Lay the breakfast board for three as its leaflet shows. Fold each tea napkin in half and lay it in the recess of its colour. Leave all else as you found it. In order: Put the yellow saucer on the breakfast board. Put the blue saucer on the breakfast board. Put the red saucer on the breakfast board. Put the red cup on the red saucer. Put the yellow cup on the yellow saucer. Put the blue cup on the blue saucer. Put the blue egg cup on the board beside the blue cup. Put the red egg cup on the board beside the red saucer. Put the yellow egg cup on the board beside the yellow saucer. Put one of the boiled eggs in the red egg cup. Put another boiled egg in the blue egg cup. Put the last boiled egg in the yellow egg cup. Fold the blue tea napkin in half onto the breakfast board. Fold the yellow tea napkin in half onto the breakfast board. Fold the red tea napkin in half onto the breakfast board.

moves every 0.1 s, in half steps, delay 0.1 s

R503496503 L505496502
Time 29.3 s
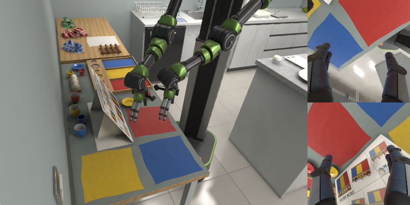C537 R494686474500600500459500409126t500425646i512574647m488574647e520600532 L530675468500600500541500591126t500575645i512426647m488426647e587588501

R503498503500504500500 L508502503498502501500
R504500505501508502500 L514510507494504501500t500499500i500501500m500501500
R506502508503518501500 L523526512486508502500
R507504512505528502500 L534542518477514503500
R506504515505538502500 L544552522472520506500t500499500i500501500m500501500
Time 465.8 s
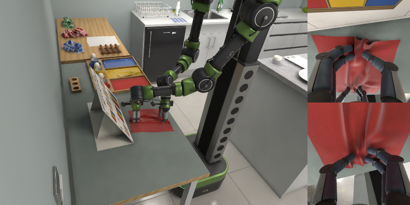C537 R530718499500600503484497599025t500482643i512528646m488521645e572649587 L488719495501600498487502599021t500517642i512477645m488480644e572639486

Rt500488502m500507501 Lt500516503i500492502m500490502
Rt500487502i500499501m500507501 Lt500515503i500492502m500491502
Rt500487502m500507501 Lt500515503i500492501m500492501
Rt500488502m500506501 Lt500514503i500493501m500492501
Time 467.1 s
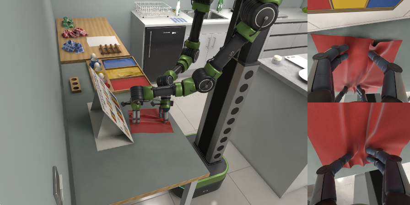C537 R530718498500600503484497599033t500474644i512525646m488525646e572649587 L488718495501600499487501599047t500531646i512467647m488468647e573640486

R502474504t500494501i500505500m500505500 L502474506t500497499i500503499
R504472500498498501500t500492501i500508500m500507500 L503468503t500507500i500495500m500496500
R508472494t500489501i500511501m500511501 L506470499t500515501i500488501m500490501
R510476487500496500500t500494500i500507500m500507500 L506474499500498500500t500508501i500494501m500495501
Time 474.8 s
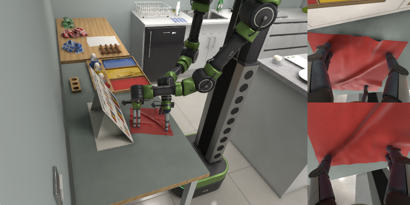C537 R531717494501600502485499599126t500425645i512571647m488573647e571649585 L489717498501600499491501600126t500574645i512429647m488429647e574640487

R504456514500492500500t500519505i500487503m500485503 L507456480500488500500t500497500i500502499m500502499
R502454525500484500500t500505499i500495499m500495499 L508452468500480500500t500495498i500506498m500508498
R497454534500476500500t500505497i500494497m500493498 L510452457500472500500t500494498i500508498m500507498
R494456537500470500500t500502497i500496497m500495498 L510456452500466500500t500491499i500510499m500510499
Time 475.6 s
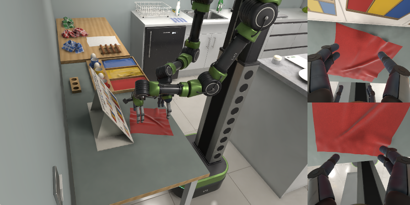C537 R530704503500600501460499592087t500448646i512553647m488551647e573649589 L491704486501600500462501593086t500553646i512450646m488450647e583644484

R485488522502452499500t500511500i500491500m500491500 L522490460497452499500t500496500i500505500m500505500
R483492521502452499500t500504500i500494500m500495500 L523492462500452500500t500496500i500506500m500505500
R480494519502452499500t500504500i500490500 L525494463500452500500t500495500m500505500
R479496518500452500500t500504500i500495500m500495500 L526496465500452500500i500505500m500505500
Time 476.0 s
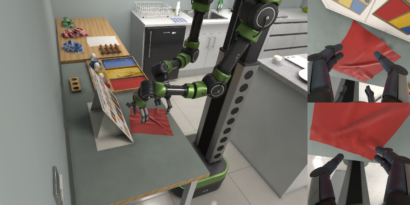C537 R527702506500600501437499577071t500456646i512544647m488543647e570649586 L494702479502600500438501579071t500545646i512457646m488457647e590646484

R478498516500454500500i500495500m500495500 L527496467498452501500t500495500i500505500m500505500
R478500516500456500500t500504500i500495500m500495500 L527498471498454501500t500495500i500505500m500505500
R481498512500464500500t500501500i500499500m500499500 L523498477498464501500t500496499i500503500m500503500
R489498509502474499500t500508498i500494499m500494499 L517500484498474501500t500488498i500509499m500509499
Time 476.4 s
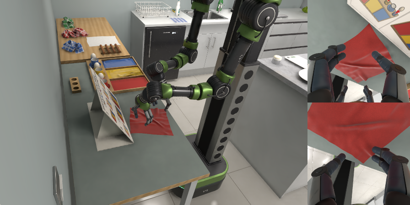C537 R523702509499600501419499558061t500460646i512538647m488538647e567648583 L499702474502600500420502559060t500539646i512462646m488462647e596647485

R493498505t500503500i500498500m500498500 Lt500497500i500503500m500503500
R496498502500494500500t500506499i500495499m500495499 Lt500501500i500500501m500499500
R501500502500498500500t500499500i500501500m500501500 L502498499500498500500t500505501i500497501m500497501
Rt500499500i500501500m500501500 L503498501m500498500
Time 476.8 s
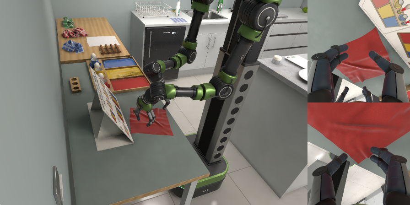C537 R522702510499600501414499551053t500465645i512534646m488535646e566648582 L500702472502600499415502552053t500535645i512466647m488465646e598648486

hold
hold
B500498503
B501490512
B502478525
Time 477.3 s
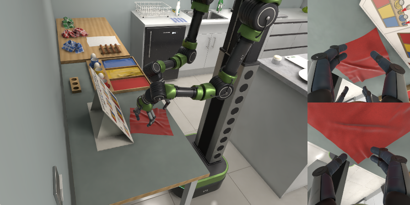C537 R522702509499600501414499551055t500463645i512536646m488536646e565648582 L500702472502600500415502552056t500537646i512465647m488464646e598648486

B504466539
B506455551
B508446562
B509439570
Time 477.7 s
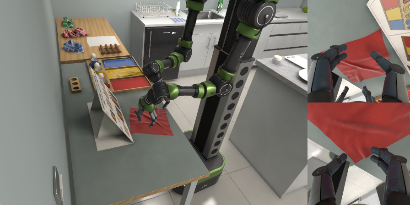C537 R520702512499600501408499540055t500463645i512536646m488536646e552648591 L503701472502600500409501541056t500537646i512465647m488464646e598648500

B510435575
B510433578
B510433579
B510435576
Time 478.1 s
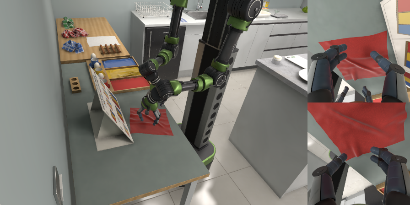C537 R516702516499600501402499519055t500463645i512536646m488536646e530648599 L508702473502600500402502520056t500537646i512465647m488464646e595648521

B510439571
B508445564
B506453554
L504500498 B504463543
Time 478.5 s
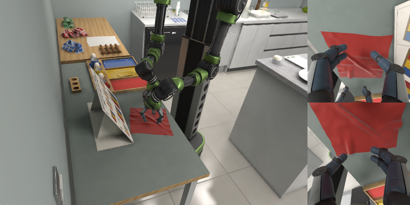C537 R511702519499600501400499499055t500463645i512536646m488536646e510648603 L512702475502600500400502501056t500537646i512465647m488464646e588648538

B503475530
B502487516
hold
hold
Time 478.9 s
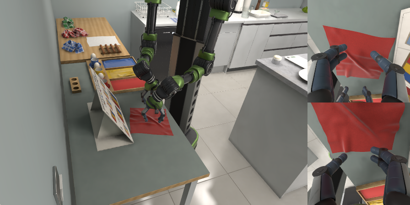C537 R509702519499600501400499492055t500463645i512536646m488536646e503648603 L513702476502600501400502493056t500537646i512465647m488464646e586648543

hold
hold
hold
hold
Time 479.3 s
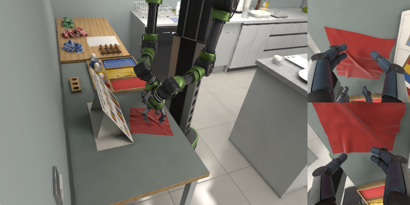C537 R510702519499600501400499492055t500463645i512536646m488536646e504648603 L514702476501600501400501493056t500537646i512465647m488464646e586648543

hold
hold
hold
R501504502 L501504502
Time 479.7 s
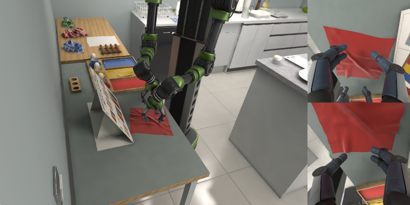C537 R510702519499600501400499492055t500463645i512536646m488536646e504648603 L513702476502600501400502493056t500537646i512465647m488464646e586648543

R500512500 L496512502
R497524499 L493524503
R494536496 L490534502
R493544494 L490542502
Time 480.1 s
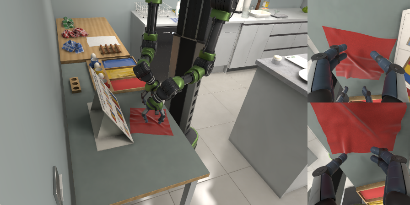C537 R510704519499600501400499492055t500463645i512536646m488536646e503648603 L513704476502600501400502493056t500537646i512464647m488464646e585648543

R496546495 L492546501
R498540496 L494542501500498500500
R500536500498498501500 L496538502
R501530502 L498532501
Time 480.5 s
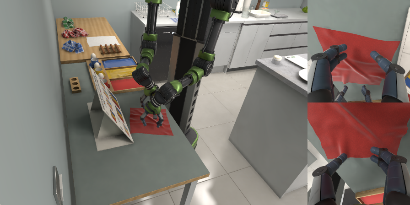C537 R509711518499600501400499492055t500463645i512536646m488536646e503648601 L511711476502600501400502493056t500537646i512464647m488464646e584647542

R502528504 L501528502
R502524504 L501522502
R501520502 L501518502
R500514500 L501514502
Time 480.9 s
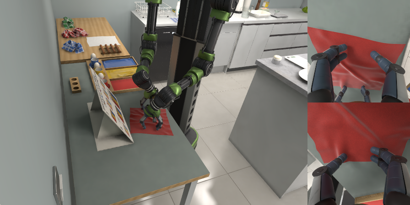C537 R509716518499600500400499491055t500463645i512536646m488536646e503648601 L511716476502600501400502492056t500537646i512464647m488464646e584647541

R500512500 L498510501
R500510500 L498510501
R501508502 L499508503
R501508502 L501508502
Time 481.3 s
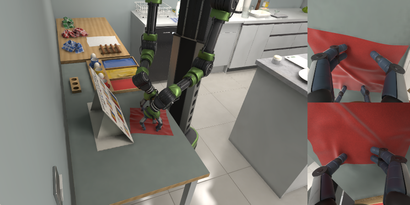C537 R509718518499600500400499491055t500464645i512536646m488536646e503647600 L511718476501600501400501492055t500536645i512464647m488464646e583647541

R500510500 L501510502
Rt500499501
hold
Rt500498501 Lt500503501
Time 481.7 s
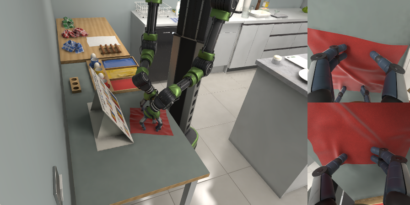C537 R509718518499600500400499491055t500464645i512536646m488536646e503647600 L511718476501600500400501492054t500536645i512464647m488464646e583647541

hold
Ri500500501m500499501
Lt500504501i500501500
L503510503501500497500
R501510502500500504500t500498501 L503510503500500496500
Lt500505501
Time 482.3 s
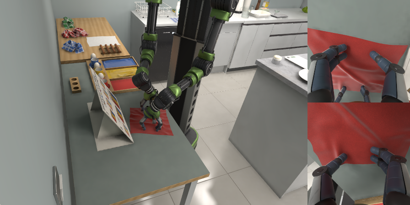C537 R509718518499600500400499491055t500463645i512536647m488536647e503647600 L511718476501600500400501492054t500536645i512464647m488464646e583647541

L501510502502500495500
Rt500502500i500498499m500498499 Lt500499500i500502500m500502500
Rt500506499i500494499m500494499 Lt500494499i500505499m500505499
Rt500513498i500489498m500489498 L503510503t500487498i500510499m500510499
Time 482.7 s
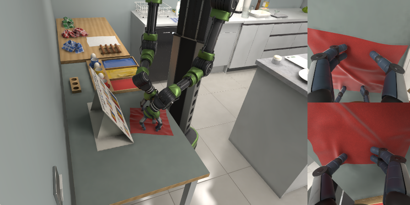C537 R509718518499600500400499491053t500464645i512534646m488534646e503647600 L511718476502600500400502493052t500534645i512466646m488466646e583647541

Rt500521495i500485497m500485497 Lt500480495i500515497m500515497
R497510503500502504500t500526493i500481496m500482496 L508508503500500496500t500475493i500518496m500518496
Rm500485497
R504506505501500502500t500508498i500488498 Lt500491499i500510499m500507499
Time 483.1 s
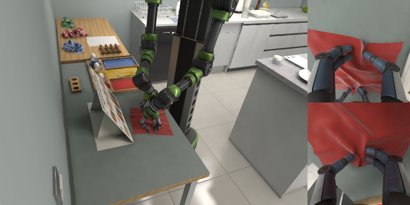C537 R508719517497600500400497492014t500488639i512521644m488517643e503648600 L511719476503600501400503493012t500512639i512481643m488484643e583647541

R504504505t500499503i500493500m500496501 L501502502t500501503i500505501m500502502
R502502504t500496505i500497502m500500502 Lt500505505i500501502m500498503
Rt500495504i500500502m500502502 L499502503
Rt500496503m500502502 Lt500504502i500500501
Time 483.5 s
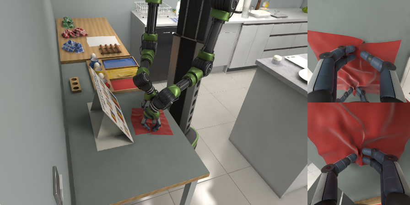C537 R509718517496600500400496491010t500488642i512516644m488515644e503648600 L511718476504600500400504492011t500512642i512483645m488485645e583647541

Ri500500501 Lt500504502i500500501m500498501
Rt500495502i500501501 Lt500505502
Rt500495502 Li500499501m500497501
Rt500496502i500500501 Lt500504502i500500501m500499501
Rt500500501i500497500m500498500 Lt500498500i500505500m500503500
R502508504t500505498i500493498m500494498 L501508502t500492497i500510498m500508498
Rt500507497i500491498m500492498 Lt500489495i500512496m500510496
Rt500509496i500490497m500491497 L501508502t500488495i500514496m500511496
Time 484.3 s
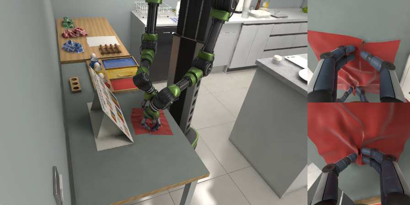C537 R509718517497600500400497491006t500489642i512513644m488512644e503647600 L511718476504600500400504492006t500509641i512483645m488488644e583647540

Rt500512495i500487496m500490497 Lt500490496i500515495m500509497
R502508504t500511495i500486495m500490496 Lt500491496i500514495m500508497
Rt500512495i500487496m500489496 Lt500490496i500515495m500510497
Ri500489496 Lt500490495
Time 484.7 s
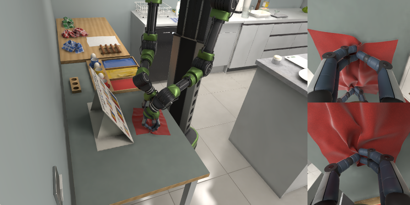C537 R508719517497600500400497491000t500495640i512507643m488507643e503648600 L511719476504600500400504493000t500503639i512490643m488493643e583647540

Rt500512494i500489496 Li500513495m500510496
Rt500513493i500488495m500488495 Lt500488494i500514495m500511496
Rm500487495
hold
Lt500487493i500514494m500511495
Ri500488495 Lm500512495
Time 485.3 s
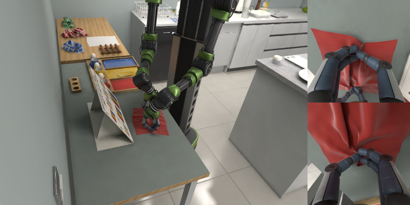C537 R508719517496600500400496491000t500495640i512507643m488507643e503647600 L511718476503600500400503493000t500503640i512492644m488494643e583647540

hold
Li500514494
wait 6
R503504503 L503504503
R503500503 L503502501
R503496503 L503498501
R501492502 L503494501t500486493
R501488502i500488495 L503490503i500514494
R501484502t500514493 L503486503
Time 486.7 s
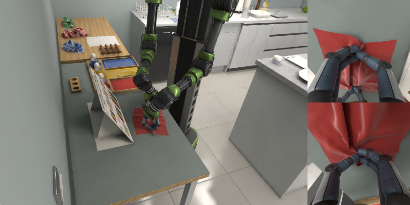C537 R509718517497600500400497491000t500495641i512506644m488507644e503648600 L511718475503600501400504493000t500502640i512493644m488495643e583647541

R502480504 L503480501m500511495
R502476504m500487494 L501476502t500487493i500514493m500511495
R501474502i500487494 L501474502i500514493
R499470503m500486494 L499470503t500487493
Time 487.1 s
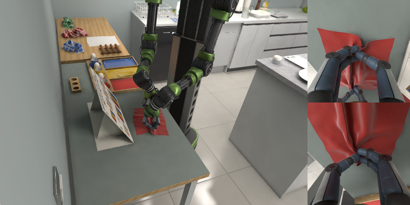C537 R509714518497600500400497491000t500495641i512506644m488507644e503648601 L511714475503600501400503493000t500501640i512493644m488497643e583647541

R501468502 L501468502i500515493m500511495
R501464502t500515492 L500464500
R501462502 L501464502
R501462502 L500462500
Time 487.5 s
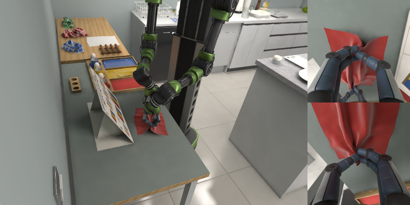C537 R509709518497600500400497491000t500495641i512506644m488507644e503648602 L511709475503600501400503493000t500501640i512493645m488497643e584647541

R501466502 L501466502
R502470499i500487494 L499470503
R502480499 L499478503
hold
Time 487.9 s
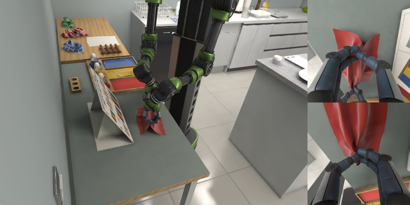C537 R509704518497600500400497491000t500495641i512506644m488507644e503648602 L511704475503600501400503493000t500501640i512493645m488497643e584647542

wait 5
R499500503
hold
hold
hold
hold
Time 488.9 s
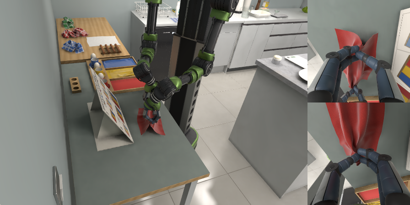C537 R509703517497600500400497491000t500495641i512506644m488507644e503648602 L511703476504600501400504493000t500501640i512493645m488497643e584647541

R501498502
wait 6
R501494502500502500500 L501496502
R501490502 L499492503500502500500
R503480503500506500500 L498482501500504500500
R506474504500508500500 L496474502500506500500
R508466503500510500500 L496470502500508500500
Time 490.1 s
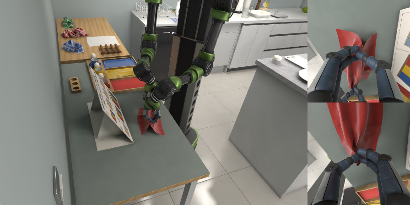C537 R509702517497600501400497493000t500495641i512506644m488507644e503648602 L511702476504600501400504494000t500501640i512493645m488497643e583647541

R510464502499510498500 L497468503500510500500
R513462501499514498500 L494466502501512502500
R516462502499516498500 L494464502501514502500
R522462501500520500500 L494464502501516502500
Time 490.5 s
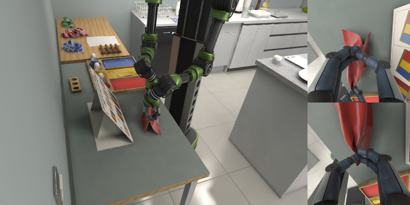C537 R510696517497600500400497500000t500495641i512506644m488507644e504648603 L510697476503600501400503500000t500501640i512493645m488497643e582647540

R524462500502520499500 L495462504501518502500
R528462499502522499500 L493460503500522500500
R530462498499524498500 L493460503500524500500m500511494
R532464497499528498500 L491460504501528502500
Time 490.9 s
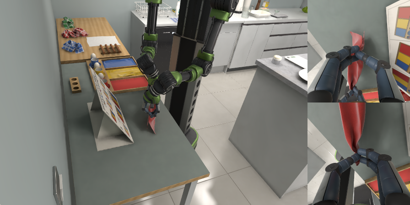C537 R514690517498600501401498511000t500495641i512506644m488507644e504648604 L509691476502600500401502510000t500501640i512494645m488497643e581646538

R533466497499530498500 L492460508501532502500
R534468494499532498500 L491462510501536502500
R536472493499534498500 L490466511501538502500t500487493
R536474493499536498500 L490472511501538502500
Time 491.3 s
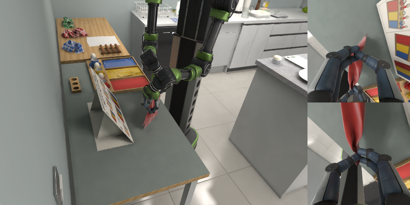C537 R520684516499600501404499528000t500495641i512506644m488507644e505648605 L507684477501600500404501528000t500501640i512494645m488497643e579645535

R536478493499534498500 L491478510501536502500
R528482494497528499500 L493482509501530502500i500515493
R520486496497520499500 L494486507501522502500t500487492
R513490499497512499500 Lm500512494
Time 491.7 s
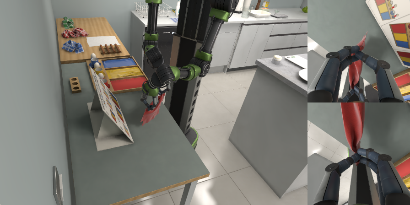C537 R525681515500600501411499545000t500495641i512506644m488507644e506648606 L506681478500600500411500546000t500501641i512494645m488497643e576644533

hold
hold
R501500502
hold
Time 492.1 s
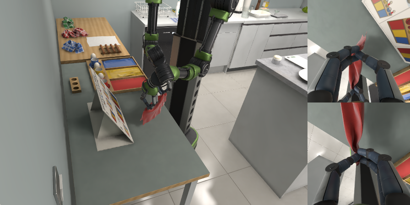C537 R526680514500600500413500549000t500495641i512506644m488507644e506648606 L505680478500600501413500550000t500501640i512494645m488497643e576644533

hold
Lt500486492
hold
hold
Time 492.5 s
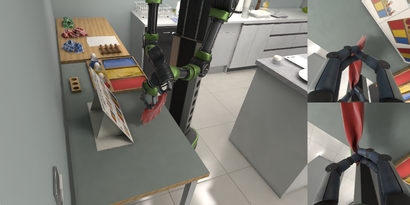C537 R526680514500600500413500548000t500495641i512506644m488507644e506648606 L505680478500600501413500549000t500501641i512494645m488497643e576644533

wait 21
B499500498
B497500490
B492500477
B487500463
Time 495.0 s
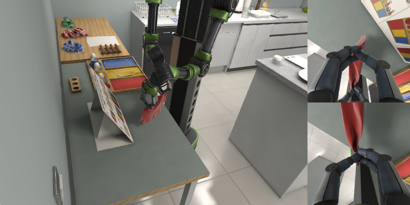C537 R525680515500600500413500550000t500495641i512506644m488507644e507648609 L503680480500600501414500551000t500501641i512494645m488497643e575644534

R501498506500500500500 B483499450
B480499440
B476500431
B474501425
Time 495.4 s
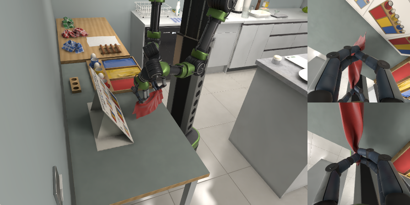C537 R516680529500600500422500562000t500495641i512506644m488507644e513648625 L490680496500600501423500563000t500500641i512494645m488497644e568644539

Li500516492 B473501422
B474500422
B474500423
B476500428
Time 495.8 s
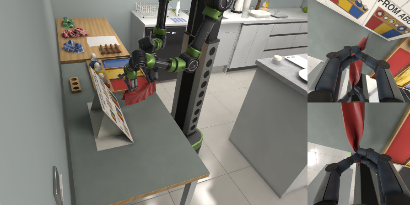C537 R507680549501600500438500578000t500495641i512506644m488507644e525648643 L474680524500600500439500579000t500500640i512494645m488497644e560644548

L501500502 B478500436
B482500446
B486500458
B490500471
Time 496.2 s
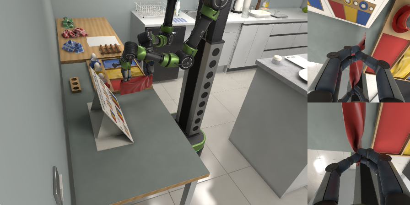C537 R504680567501600500452500588000t500495641i512506644m488507644e537648655 L467680548500600500453500588000t500500640i512494645m488497644e555644556

B495500486
hold
hold
hold
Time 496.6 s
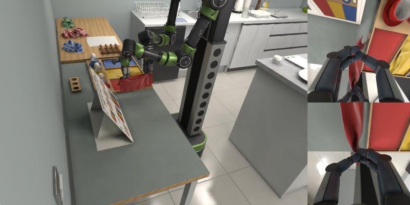C537 R503680570501600500456500590000t500495641i512506644m488507644e539648657 L466680553500600500457500590000t500500640i512494645m488497644e555644557

hold
hold
hold
hold
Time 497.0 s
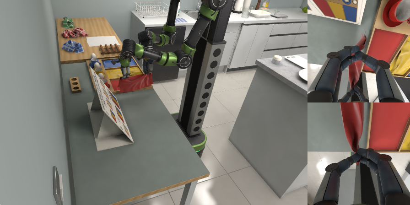C537 R503680570501600500456500590000t500495641i512506644m488507644e539648657 L466680553500600500457500590000t500500640i512494646m488497644e555644557

hold
hold
hold
hold
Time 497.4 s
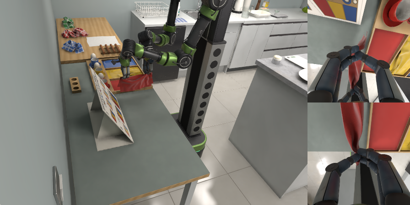C537 R503680570501600500456500590000t500495641i512506644m488507644e539648657 L466680552500600500457500590000t500500640i512494646m488497644e555644557

hold
hold
hold
hold
